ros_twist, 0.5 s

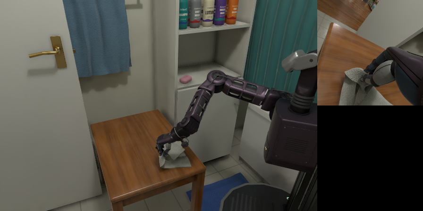R 546 83 588, 13 2 -99, 96 23 13, 2, tips 16 27 105, 18 42 106, 3 41 106, -10 38 102, -23 40 92. Camera 239 829 1299, 34 -80 -49, -92 -38 -2

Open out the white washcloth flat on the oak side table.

twist: {linear: {x: 0.066, y: 0.066, z: -0.064}, angular: {x: -0.01, y: 0.00, z: 0.60}}
gripper: {position: 0.000}
thumb: {thumb_x: 0.000, thumb_y: 0.000, thumb_z: 0.000}
index: {index_x: 0.000, index_y: 0.000, index_z: 0.000}
middle: {middle_x: 0.000, middle_y: 0.000, middle_z: 0.000}
ring: {ring_x: 0.000, ring_y: 0.000, ring_z: 0.000}
little: {little_x: 0.000, little_y: 0.000, little_z: 0.000}
